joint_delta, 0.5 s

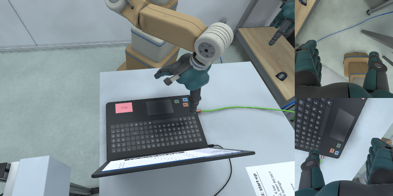R joints 19 43 78 -134 108 20, 446 -498 116, -17 7 -98, -91 36 18, 156, tips 0 -96 181, 43 93 184, 14 93 184, -14 93 184, -43 93 184. L joints 62 11 14 15 -74 92, 679 242 68, 0 0 -100, 0 -100 0, 156, tips 0 97 180, 43 -93 183, 14 -93 183, -14 -93 183, -43 -93 183. Torso joints 573. Camera 550 -897 648, -28 45 -85, 80 60 6

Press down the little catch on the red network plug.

R551395446379505401500t500500500i500500500m500500500r500500500l500500500 L498500507499495502500
